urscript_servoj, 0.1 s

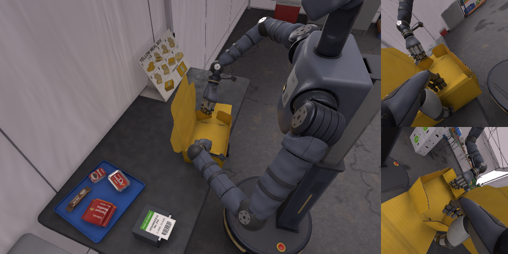R joints 61 63 -97 98 121 -36 -104, 443 -229 847, 28 12 -95, -22 97 6, 56, tips 15 11 124, 21 82 125, 4 83 125, -13 83 122, -27 85 109. L joints 21 33 -48 99 72 -61 -57, 394 55 813, 0 -12 -99, 3 99 -12, 51, tips 14 -14 125, 21 -81 125, 4 -80 125, -12 -79 121, -28 -79 110. Torso joints 778. Base. Camera 272 733 1759, 19 -65 -73, -97 -25 -3
servoj([1.0620, 1.1006, -1.6978, 1.7071, 2.1161, -0.6250, -1.8068]) # right
rq_move(105) # right
set_thumb([0.015, 0.011, 0.124]) # right
set_index([0.021, 0.082, 0.125]) # right
set_middle([0.004, 0.083, 0.125]) # right
set_ring([-0.013, 0.083, 0.122]) # right
set_little([-0.027, 0.085, 0.109]) # right
servoj([0.3610, 0.5715, -0.8405, 1.7275, 1.2591, -1.0628, -0.9960]) # left
rq_move(118) # left
set_thumb([0.014, -0.014, 0.125]) # left
set_index([0.021, -0.081, 0.125]) # left
set_middle([0.004, -0.080, 0.125]) # left
set_ring([-0.012, -0.079, 0.121]) # left
set_little([-0.028, -0.079, 0.110]) # left
set_torso([0.778])
set_base([0.000, 0.000, 0.0000])

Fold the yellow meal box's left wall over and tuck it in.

servoj([1.0122, 1.0328, -1.6713, 1.6105, 2.1380, -0.6668, -1.9147]) # right
rq_move(106) # right
servoj([0.3608, 0.5710, -0.8413, 1.7279, 1.2577, -1.0629, -0.9949]) # left
rq_move(129) # left
set_thumb([0.014, -0.017, 0.124]) # left
set_index([0.021, -0.082, 0.125]) # left
set_middle([0.004, -0.079, 0.125]) # left
set_base([0.000, 0.000, 0.0003])
